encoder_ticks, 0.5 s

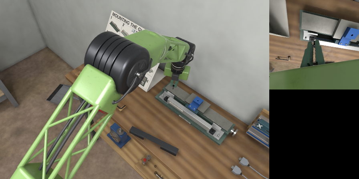R joints 9 57 69 0 53 -19, 1049 -164 994, 1 0 -100, 16 -99 0, 8. Torso joints 755. Base. Camera 334 -313 1851, 55 29 -78, 46 -89 0
2155,2697,2838,2049,2654,1833,8,755,0,0,2048

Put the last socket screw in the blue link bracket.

2229,2719,2772,2049,2698,1799,0,755,0,0,2048
